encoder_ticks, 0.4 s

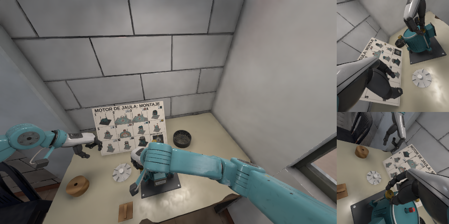R joints 49 6 -72 113 22 -88 44, 359 98 956, 0 1 -100, 75 66 0, 1, tips 2 36 125, 29 59 125, 7 45 68. L joints 34 76 -41 113 87 -50 -20, 426 323 972, 0 0 -100, -69 73 0, 21, tips 15 -22 125, 15 -71 125, 6 -44 74. Torso joints 365. Base. Camera 135 -3 1432, 77 -3 -63, -4 -100 0
2611,2117,1228,3329,2301,1052,2546,1,2,36,125,29,59,125,7,45,68,2440,2917,1586,3330,3041,1483,1817,21,15,-22,125,15,-71,125,6,-44,74,365,0,0,2048

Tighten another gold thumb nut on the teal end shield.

2610,2117,1228,3329,2301,1053,2545,0,10,42,124,24,52,123,7,45,68,2440,2917,1586,3330,3041,1483,1817,21,15,-21,125,15,-72,126,6,-44,73,365,0,0,2048
